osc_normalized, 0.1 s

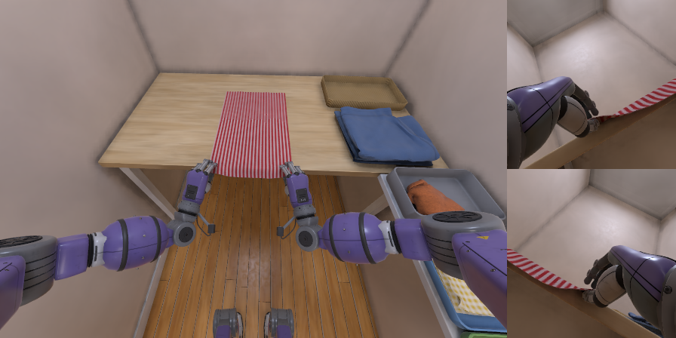R 508 -106 812, 91 18 -38, 37 7 93, 10, tips 15 34 124, 24 59 125, 6 60 125, -10 40 66. L 518 139 812, 90 -24 -38, -36 10 -93, 4, tips 16 -39 123, 23 -59 124, 6 -58 124, -10 -40 65. Base. Head 0 54. Camera 155 0 1314, 58 0 -81, 0 -100 0

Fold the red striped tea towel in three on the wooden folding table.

[0.000, 0.000, 0.000, 0.000, 0.000, 0.000, 0.75, 0.000, 0.000, 0.000, 0.000, 0.000, 0.000, 0.000, 0.000, 0.000, 0.000, 0.000, 0.000, 0.000, 0.000, 0.000, 0.000, 0.000, 0.000, 0.74, -0.002, 0.006, 0.001, 0.000, 0.000, 0.000, 0.000, 0.000, 0.000, 0.000, 0.000, 0.000, 0.000, 0.000, 0.000, 0.000, 0.000]
